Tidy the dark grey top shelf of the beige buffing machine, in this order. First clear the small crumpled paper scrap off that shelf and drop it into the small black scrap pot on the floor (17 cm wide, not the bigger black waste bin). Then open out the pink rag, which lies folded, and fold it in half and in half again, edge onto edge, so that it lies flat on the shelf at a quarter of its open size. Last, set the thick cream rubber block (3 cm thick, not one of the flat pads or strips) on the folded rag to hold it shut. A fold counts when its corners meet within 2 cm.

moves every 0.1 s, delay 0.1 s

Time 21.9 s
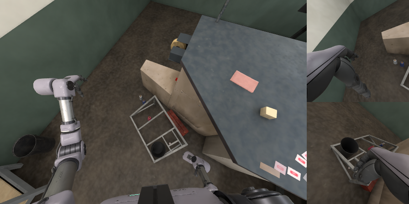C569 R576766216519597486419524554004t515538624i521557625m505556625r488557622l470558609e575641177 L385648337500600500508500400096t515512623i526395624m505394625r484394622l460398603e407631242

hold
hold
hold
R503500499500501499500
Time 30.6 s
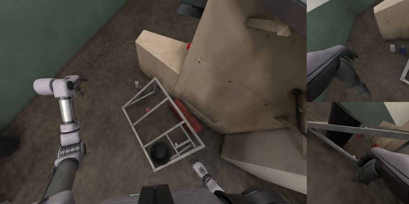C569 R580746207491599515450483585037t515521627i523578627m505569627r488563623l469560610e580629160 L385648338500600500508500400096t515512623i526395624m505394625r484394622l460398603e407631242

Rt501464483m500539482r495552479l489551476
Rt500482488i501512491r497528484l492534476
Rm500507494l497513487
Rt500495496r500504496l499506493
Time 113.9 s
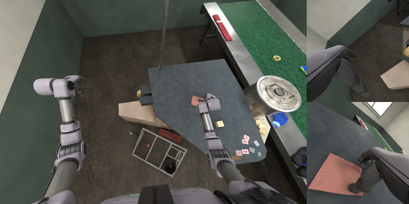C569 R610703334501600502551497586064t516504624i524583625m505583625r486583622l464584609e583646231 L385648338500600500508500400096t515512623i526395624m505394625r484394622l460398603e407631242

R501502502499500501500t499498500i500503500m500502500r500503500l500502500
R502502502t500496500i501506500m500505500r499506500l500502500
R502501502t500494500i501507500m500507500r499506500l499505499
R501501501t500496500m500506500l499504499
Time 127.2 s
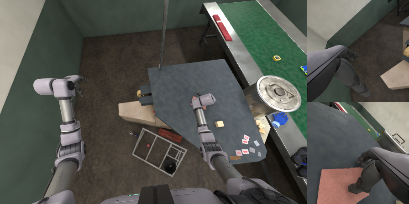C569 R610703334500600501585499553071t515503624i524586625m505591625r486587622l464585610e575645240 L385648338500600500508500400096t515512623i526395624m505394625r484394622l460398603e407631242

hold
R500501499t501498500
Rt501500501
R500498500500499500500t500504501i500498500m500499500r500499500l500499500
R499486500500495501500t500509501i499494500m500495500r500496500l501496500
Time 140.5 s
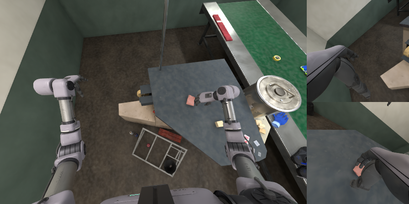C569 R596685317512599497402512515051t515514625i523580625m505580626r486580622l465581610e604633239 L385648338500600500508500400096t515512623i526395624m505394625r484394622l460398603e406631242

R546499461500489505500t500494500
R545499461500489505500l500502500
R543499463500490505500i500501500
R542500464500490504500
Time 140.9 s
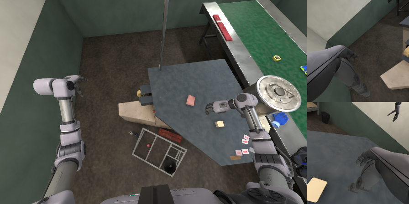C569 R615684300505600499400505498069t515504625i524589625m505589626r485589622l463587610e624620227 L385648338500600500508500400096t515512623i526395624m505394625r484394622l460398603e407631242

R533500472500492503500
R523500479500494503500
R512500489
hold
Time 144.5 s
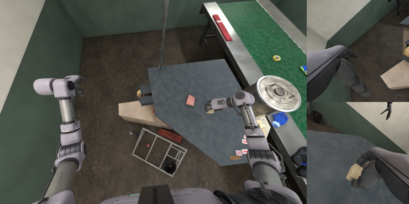C569 R608686310500600499400500509042t515518624i523574625m505575626r487571622l467569610e618624232 L385648338500600500508500400096t515512623i526395624m505394625r484394622l460398603e407631242

R464498540501509500500
R465498539500510500500
R465499538501509500500
R469507534501508500500
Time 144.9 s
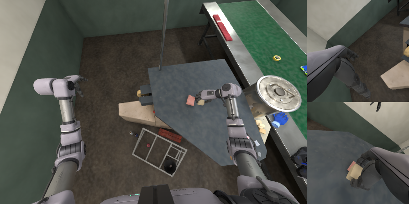C569 R592685327499600499403500523042t515518624i523574625m505575626r487571622l467569610e603632245 L385648338500600500508500400096t515512623i526395624m505394625r484394622l460398603e407631242

R474517528500507500500
R485525517501504499500
R494528506501501499500
R500526500
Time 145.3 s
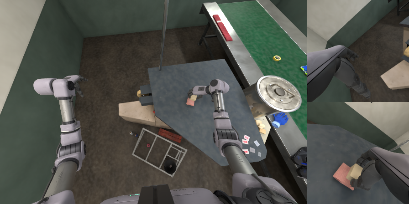C569 R583693337500600500405500531042t515518624i523574625m505575626r487571622l467569610e589634256 L385648338500600500508500400096t515512623i526395624m505394625r484394622l460398603e407631242

R501517500
R501509500
hold
hold
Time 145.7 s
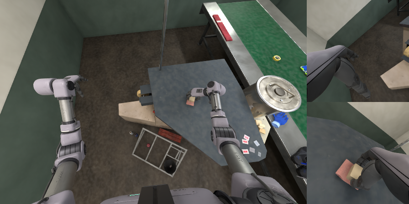C569 R583700338500600500405500531042t515518624i523574625m505575625r487571622l467569610e587633258 L385648338500600500508500400096t515512623i526395624m505394625r484394622l460398603e407631242

Rt502513498i499492499m500495499
R500499500t500504500i500497500m500498500r500499500
Rt500499500i500501500m500501500r500501500
Rl500501500
Ri500501500m500501500r500502500l500502500
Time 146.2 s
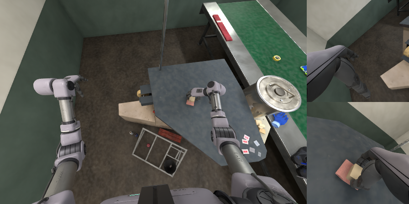C569 R583699337500600500405500531044t515516625i523575625m505575626r487571622l467569610e587633258 L385648338500600500508500400096t515512623i526395624m505394625r484394622l460398603e407631242

Rt500499500i500501500m500501500
R500500500t500497500i500503500m500503500r500503500l499504500
R500497500t500494500i501506500m500507500r499508500l498508500
R500484500t500493500i501507500m500507500r499512500l497512500
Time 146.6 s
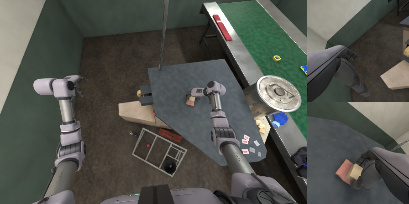C569 R583699337500600500405500531047t515515624i523577625m505577626r487573622l467571610e587633258 L385648338500600500508500400096t515512623i526395624m505394625r484394622l460398603e407631242

R502469499t500496500l498509500
R510460497l499506500
R519460494i500501500l499503500
R534471490
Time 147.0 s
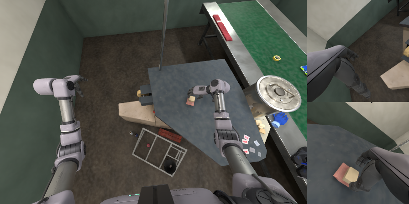C569 R585688337500600501405500531059t515509624i524584625m505584626r486584622l465582610e591633254 L385648338500600500508500400096t515512623i526395624m505394625r484394622l460398603e407631242

R543485486
R541492487
R530495490
R516498495
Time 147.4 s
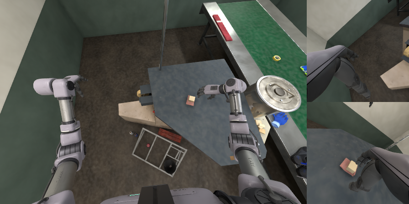C569 R602679331500600500405500531060t515509624i524584625m505584626r486585622l464584610e607627249 L385648338500600500508500400096t515512623i526395624m505394625r484394622l460398603e406631242

R506499498
hold
hold
hold
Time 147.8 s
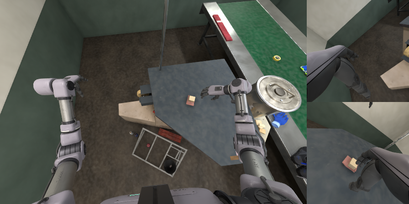C569 R605678330500600500405500531060t515509624i524584625m505584626r486585622l464584610e608626248 L385648338500600500508500400096t515512623i526395624m505394625r484394622l460398603e407631242

hold
hold
hold
hold
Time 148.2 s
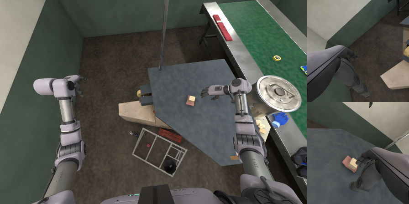C569 R605678330500600500405500531060t515509624i524584625m505584626r486585622l464584610e608626249 L385648338500600500508500400096t515512623i526395624m505394625r484394622l460398603e407631242

hold
hold
hold
hold
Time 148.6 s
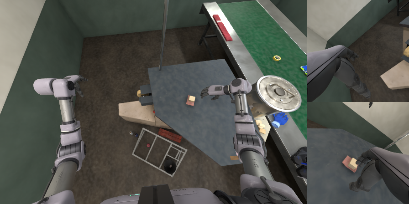C569 R605678330500600500405500531060t515509624i524584625m505584626r486585622l464584610e608626249 L385648338500600500508500400096t515512623i526395624m505394625r484394622l460398603e407631242

done
